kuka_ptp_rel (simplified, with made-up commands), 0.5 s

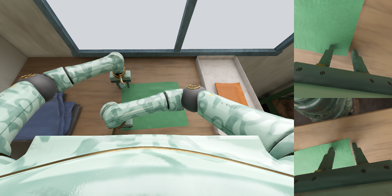R joints 55 -9 -102 88 82 -104 -48, 236 121 798, 0 0 -100, -7 100 0, 45. L joints 60 25 -80 77 88 -92 -96, 486 145 797, -1 0 -100, -7 100 0, 45. Torso joints 370. Base. Head 0 64. Camera 117 0 1385, 44 0 -90, 0 -100 0

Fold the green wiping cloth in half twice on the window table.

R: PTP_REL {A1 -0.45, A2 -0.11, A3 -0.19, A4 -0.63, A5 -0.62, A6 0.51, A7 -0.48}
L: PTP_REL {A1 -0.31, A2 -0.28, A3 0.02, A4 -0.71, A5 -0.42, A6 0.52, A7 -0.55}
